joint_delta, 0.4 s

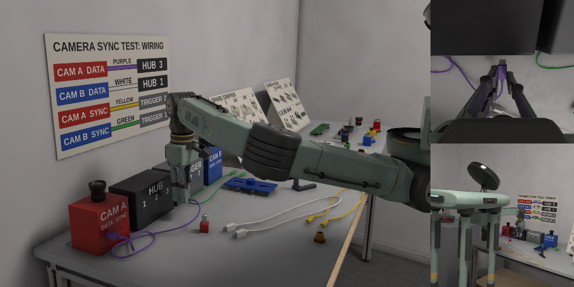R joints -50 105 86 86 -105 -94 -35, 783 55 928, 1 0 -100, -3 -100 0, 16. Torso joints 618. Base. Camera 251 922 1330, 43 -87 -25, -89 -45 0

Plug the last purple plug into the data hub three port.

R514491508478512504508493
